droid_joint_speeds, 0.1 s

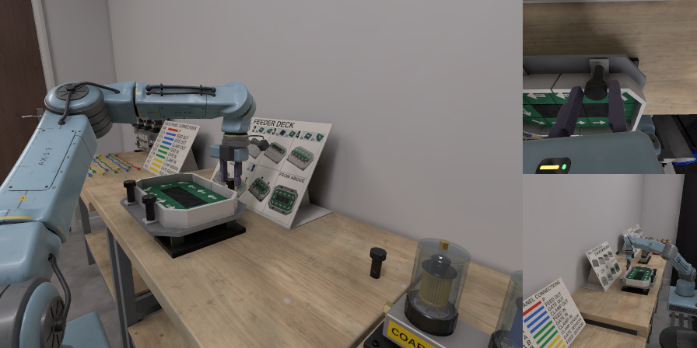R joints -68 55 -94 95 19 110 105, 518 167 120, 0 0 -100, 20 -98 0, 37. Torso joints 381. Base. Camera 124 -380 315, 64 73 -26, 75 -66 2

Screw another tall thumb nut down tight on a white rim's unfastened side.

[0.10, -0.44, 0.65, -0.14, -0.18, -0.57, -1.37, 0.48, 0.000, 0.000, 0.000, 0.00]
